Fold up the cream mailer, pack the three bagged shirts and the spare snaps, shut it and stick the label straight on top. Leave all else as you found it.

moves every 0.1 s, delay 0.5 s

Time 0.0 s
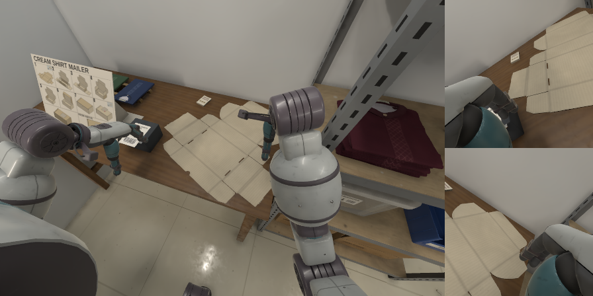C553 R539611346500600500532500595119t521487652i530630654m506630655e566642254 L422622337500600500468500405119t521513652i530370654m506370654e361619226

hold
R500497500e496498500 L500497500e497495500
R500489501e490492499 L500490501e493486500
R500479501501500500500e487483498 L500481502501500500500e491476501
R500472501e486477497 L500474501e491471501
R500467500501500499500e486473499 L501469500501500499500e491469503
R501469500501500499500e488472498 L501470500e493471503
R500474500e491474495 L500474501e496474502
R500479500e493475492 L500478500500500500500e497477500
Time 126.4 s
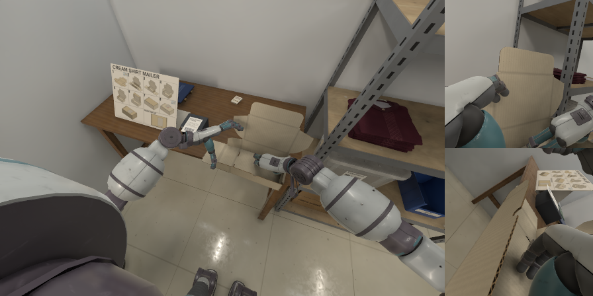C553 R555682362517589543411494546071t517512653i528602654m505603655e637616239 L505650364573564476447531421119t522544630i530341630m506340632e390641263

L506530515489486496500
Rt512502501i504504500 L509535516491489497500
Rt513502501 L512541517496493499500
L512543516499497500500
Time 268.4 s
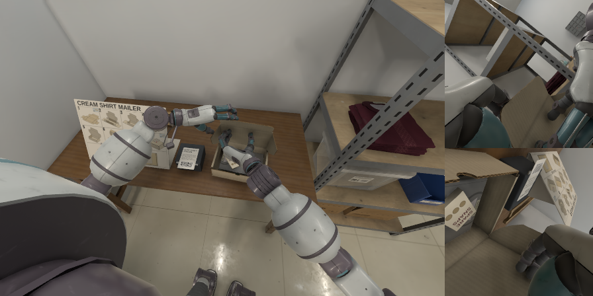C553 R518639370522506597404517521069t522514654i530603655m506603654e602645227 L499629375566566537428569506108t521506654i529377654m505378655e383636270

Rm501500500 L499505493502513505500i502505501
R500500499 L499504494502512507500i502506501
L500504494502511508500i503506501
Rm500501501 L501504495502511509500i503506501
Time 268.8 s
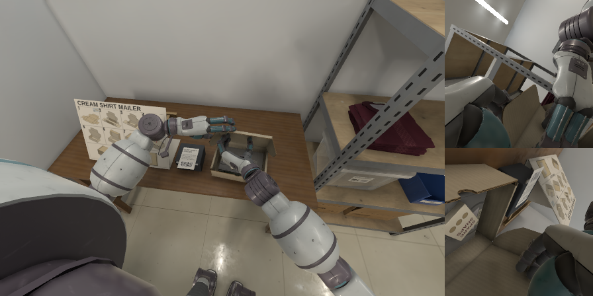C553 R517641367523506597404517521069t522513654i530603655m505603654e600646223 L497630369573560533432568527108t521506654i529376654m505378655e385637268

L501504496501511509500
L502505497500510511500i504505501
L502505498500508512500
L503505498500508513500
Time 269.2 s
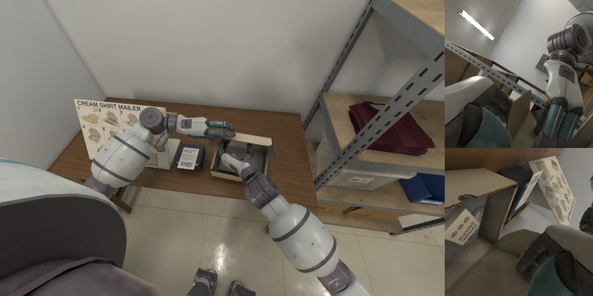C553 R516641366523506597404517521069t522513653i530603655m506602654e600646222 L497631366573564524432563538108t521506654i529377654m505378655e383634276

L502504498500507511500i502503501
Lt501499500i500501501
L501501500500501503500i499499500
L501501500i498498500m501502500
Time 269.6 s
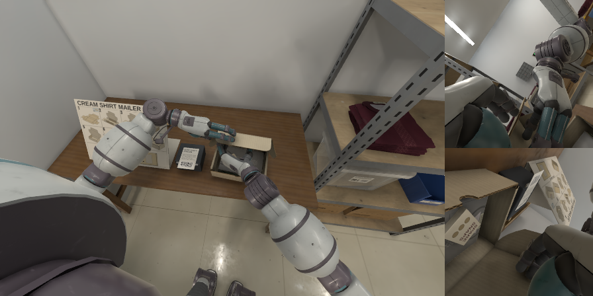C553 R517641366523506597404517522069t522513653i530603655m506603655e600646222 L498633364566574515430553548107t521506653i531380654m505378655e381628286

Li498498500m502502500
Li498498500
Li498499500
R500500499 Li498499499m502503500
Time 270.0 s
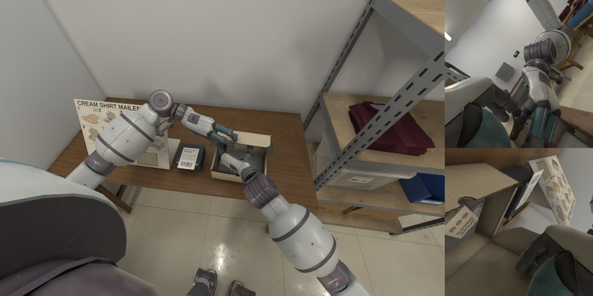C553 R517641366523506597404517522069t522513653i530603655m506603655e600646222 L498634364559580511428546552106t521506653i532382655m505377655e380625292

hold
hold
hold
R497499483500496500500 L501501502501498500500m503503500
R493498465500492500500 L501500503501495500500
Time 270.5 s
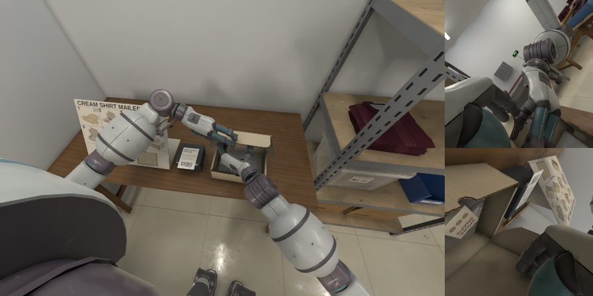C553 R517641366523506597404517522069t522513653i530603655m506603655e600646222 L498634364559580510428546552108t521506653i530379655m505377654e380625292

R492498454 L501499503500493499500m502504501
R495498456499498500500t500501500i500498500m500499499 L501499503500493499500
R509495467496501503500t500504500e509495471 Li498500500m502504501
R524491481492503506500t500501500m500499500e521488483 L501502502500499502500
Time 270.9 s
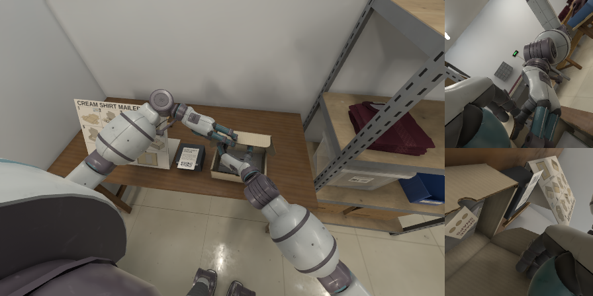C553 R516641361520506598403517518069t522513653i530603655m506603655e602646220 L498634364559580512427546551108t521506653i530378654m506377654e380625291

R530490490488504509500e525485494 L503503503499501507500m501504500
R528490493485505510500e523485500 L505504503498503513500m501505500
R526491493484506511500e520487503 L506506503496503517500i499501500
R524491494484506511500e520487505 L506505503496502518500m500502501
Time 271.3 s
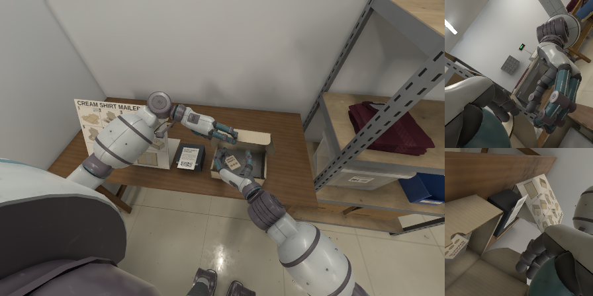C553 R517639346517510598402516515066t522515653i529601655m506602654e608643209 L498633365559579516425547546108t521506653i530378654m507377654e380626289

R523493494483506512500e519487505 L506506503496501517500
R524490495484505512500e520485507 L505503504497500514500i501500500
R525490497484505511500e521483509 L504503503498499509500m499500501
R526489501484506511500
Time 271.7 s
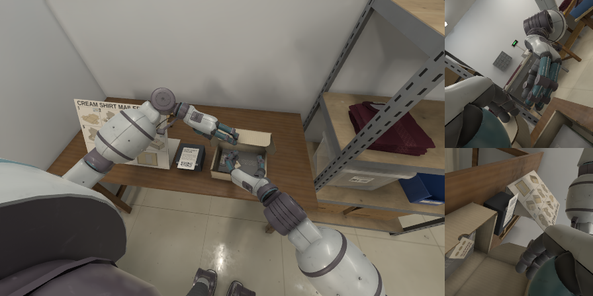C553 R528636342521533592402505520066t522515653i529601655m506602655e617637207 L499635365545589510419535547106t521506653i529378654m508380654e380622297

R526485507484506511500 Lm498499500
R524487510483506511500
R522487515483505511500 Lm499499500
R521486519484506512500
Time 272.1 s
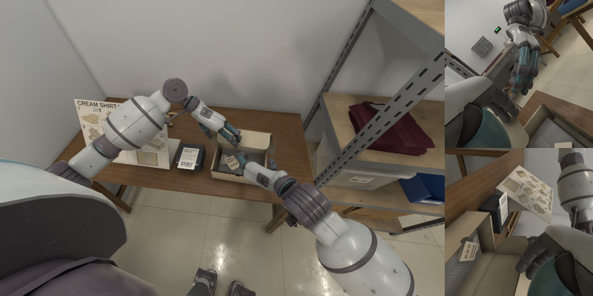C553 R537633339520556581404495527066t522515653i529601655m506602655e625631209 L500637366531595507415524546106t521506653i530379654m507380655e383618307

R520486521484506512500
R519486520484506511500
R519486520484505511500
R519487520484505511500
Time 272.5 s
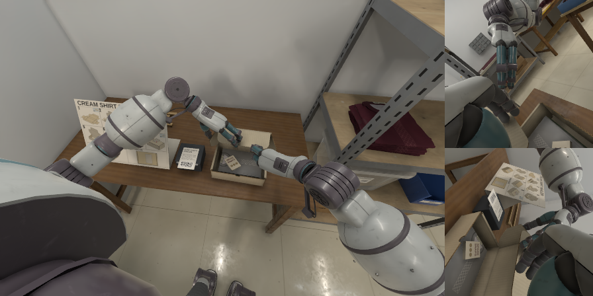C553 R547629343515576564408487537066t522515653i529601655m506602655e633624218 L500636366530595507415524546107t521506653i530379654m506379655e383617307

R518488523483506512500
R515489526483506511500
R507492528484505511500
R499495529485505511500
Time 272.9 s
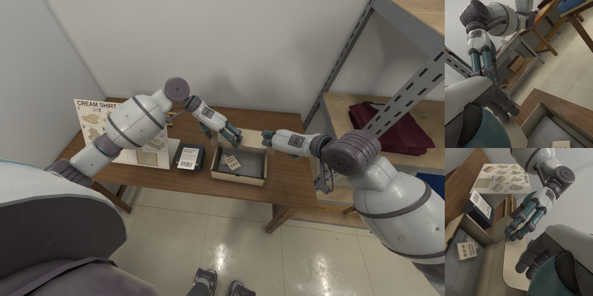C553 R554624350506590544414483547066t522515653i529601655m506602655e636618230 L500636366530595507415524546107t521506653i530379654m505378655e383617307

R489501530487505509500
R483508531490504507500
R482526526494502504500
R485539518
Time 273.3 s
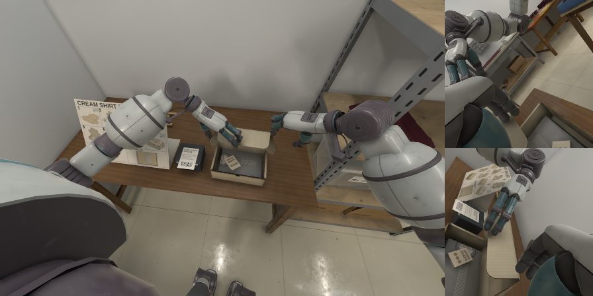C553 R558620359495597524420482557066t522515653i529601655m506602655e636615243 L500636366530595507415524546107t521506653i530379654m506378655e383617307

R492532508 Lm500501500
hold
R501500500 L500501499500500501500
hold
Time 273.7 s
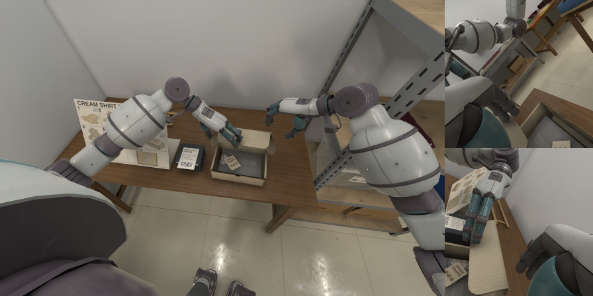C553 R552624370485598509425483564066t522515653i529601655m506602655e628616257 L500636366530595507415524546107t521506653i530379654m505378655e383617307

L500502500m501501500
hold
R499506500500500499500 L502501501
R496517499499500498500 L503501501
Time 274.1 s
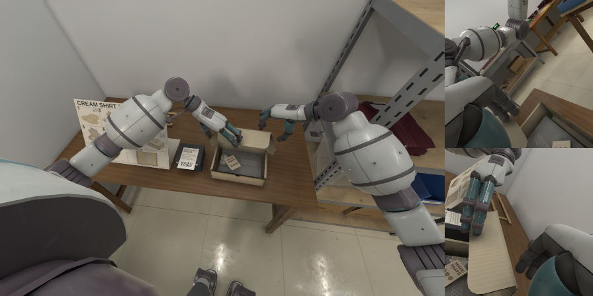C553 R550631372485598510425483564066t522515653i529601655m506602655e625619257 L500636366530595507415524546107t521506653i530379654m505378654e383617307

R492520498498501498500 L504501501m500502500
R489513498499502499500 L505501500
R490504499501504500500 L506501499500498500500m499501501
R492501498501505501500 L507501499499496500500
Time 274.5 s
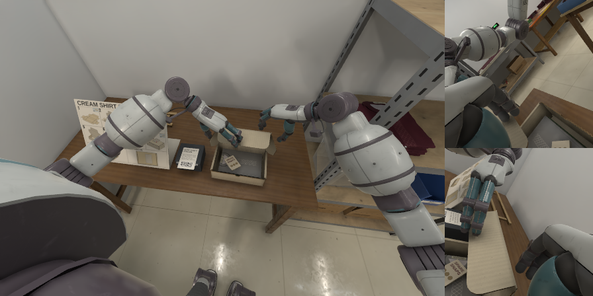C553 R550633372486599510425483564066t522515653i529601655m506602655e625619256 L500636366530595507415524547107t522506653i530379654m507378654e383617307

R494501497501505501500 L507501498499496500500
R494501498501505501500 L508501498500496499500
R493501498501504501500i501500500 L508502498500497499500t499499500m499500500
R493501497501503501500t501501501 L507502498m498500500
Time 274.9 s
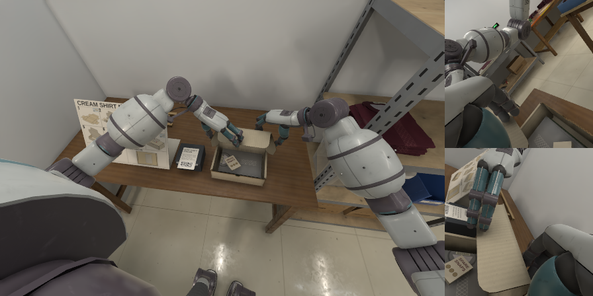C553 R547638371488599509427485566067t521514653i529601655m506602655e623622255 L502636366530595507414524546107t522506653i530379654m507379654e384618308

R495501496501502501500 L505502497500499500500
R497502494502500502500 L503503497
R498503491503499503500 L500504495501501500500
R498505488503498504500 L498507492502502501500t500498500
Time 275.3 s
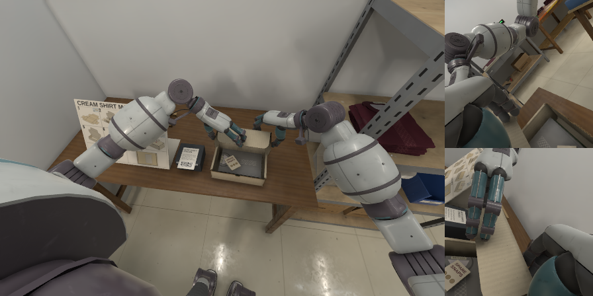C553 R544638370487599511431483571067t521514653i529601655m506602655e621624253 L505637365531595507413525542108t522507653i530379654m506379655e385619307

R498505490503498504500 L498506492502502501500t499497501
R499503494t501504500i500497500m500498500 L499504496
Rt501508499i500494500m500497499
hold
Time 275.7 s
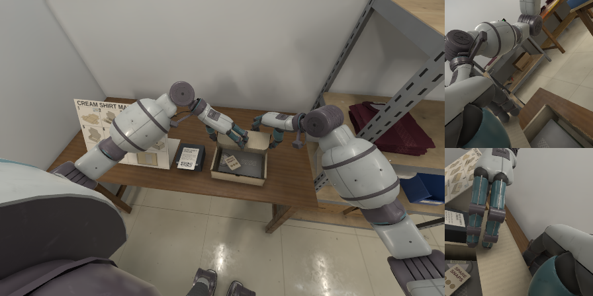C553 R543639368484598515433479571067t521514654i530602654m506602655e621626250 L506638363531595508413525542108t521507653i530379654m505378654e385620306

Rt501505500m500498500
Rt500501500i501496500m500500501 Lm500502501
Rt500499500i501497500
R500502496500498501500t500498500i501498500 L499503498501501501500m500503501
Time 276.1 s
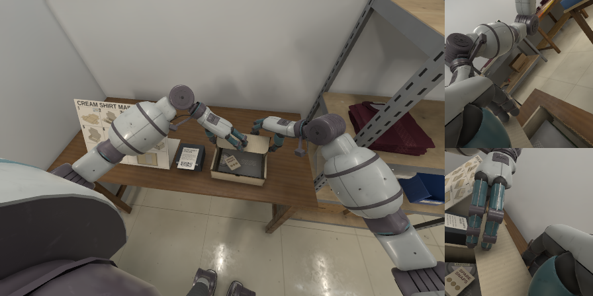C553 R542640366481597517433475570065t521516654i529602655m506600654e622627246 L505639362531595509414524544108t521506653i530379654m505377654e384620305

R499505491501495502500m500501500 L498507493502503502500
R499508488503493504500i501499500 L497510489502504502500t499499500m499503500
R498509487503493505500 L497512488502504502500m499504500
R498510488503493505500 L497513489503503502500
